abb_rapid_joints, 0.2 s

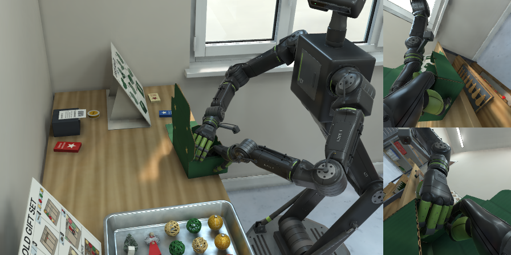R joints 48 30 -77 92 73 -3 -37, 507 63 880, 48 50 -72, 15 76 63, 0, tips 13 47 120, 22 59 126, 5 62 126, -12 52 121, -27 54 109. L joints 41 46 -68 106 70 -34 -54, 446 69 829, 44 -16 -88, 6 99 -15, 3, tips 12 -42 121, 17 -60 124, 3 -60 124, -13 -59 122, -29 -61 109. Torso joints 443. Base. Camera 806 1357 1791, -17 -85 -51, -98 19 2
T_ROB_R: MoveAbsJ [47.6,30.2,-76.9,91.6,72.8,-2.9,-36.6], vmax, fine, tool0;
T_ROB_R: g_MoveTo 0.0;
T_ROB_R: Set_thumb [13.0,47.2,120.1];
T_ROB_R: Set_index [22.3,58.9,125.6];
T_ROB_R: Set_middle [4.6,62.0,125.7];
T_ROB_R: Set_ring [-12.1,52.2,121.1];
T_ROB_R: Set_little [-27.4,54.1,109.2];
T_ROB_L: MoveAbsJ [41.4,45.6,-67.5,106.0,70.0,-34.5,-53.6], vmax, fine, tool0;
T_ROB_L: g_MoveTo 2.7;
T_ROB_L: Set_thumb [12.4,-42.4,121.2];
T_ROB_L: Set_index [16.6,-60.2,124.0];
T_ROB_L: Set_middle [3.3,-59.9,123.6];
T_ROB_L: Set_ring [-13.0,-59.1,121.8];
T_ROB_L: Set_little [-28.7,-61.3,109.4];
Set_torso [442.7];
Set_base [0.0,0.0,0.0];

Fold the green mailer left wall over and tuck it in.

T_ROB_R: MoveAbsJ [49.0,29.9,-80.2,89.6,74.5,-2.1,-36.5], vmax, fine, tool0;
T_ROB_R: Set_thumb [20.9,75.5,102.1];
T_ROB_R: Set_index [19.5,35.0,113.8];
T_ROB_R: Set_middle [4.9,45.4,118.6];
T_ROB_R: Set_ring [-12.1,52.1,121.1];
T_ROB_R: Set_little [-27.2,53.5,109.1];
T_ROB_L: MoveAbsJ [41.1,45.2,-67.8,105.1,70.5,-34.2,-54.3], vmax, fine, tool0;
T_ROB_L: g_MoveTo 0.0;
T_ROB_L: Set_thumb [19.4,-70.4,106.0];
T_ROB_L: Set_index [19.3,-37.2,112.9];
T_ROB_L: Set_middle [4.7,-51.8,119.7];
T_ROB_L: Set_ring [-12.2,-53.4,119.7];
T_ROB_L: Set_little [-27.7,-60.2,109.4];
Set_base [-0.1,0.1,0.0];
